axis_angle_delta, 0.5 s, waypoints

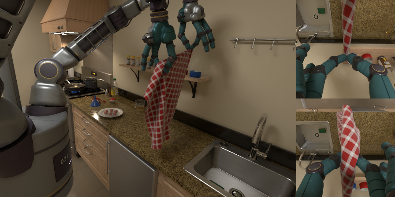R 629 238 574, 19 21 -96, -72 70 1, 0, tips 0 -16 233, 37 124 232, 0 12 236, -37 135 229. L 804 411 707, 21 21 -95, -71 70 0, 0, tips 0 18 231, 37 -125 232, 0 -8 234, -37 -124 232. Camera 541 -620 669, 2 95 -31, 100 0 7

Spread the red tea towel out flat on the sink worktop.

right position: 0.0 -0.1 0.0; rotation: -0.90 0.42 -0.15 1.1; thumb: 0.0 1.3 -0.5; index: 0.0 0.1 0.0; middle: 0.0 -2.1 -0.9; ring: 0.0 0.7 -0.5
left position: 0.2 0.0 -0.1; rotation: 0.50 -0.85 -0.16 0.6; thumb: 0.0 -0.9 -0.4; index: 0.0 -0.1 -0.1; middle: 0.0 1.5 -0.7; ring: 0.0 -0.1 -0.1
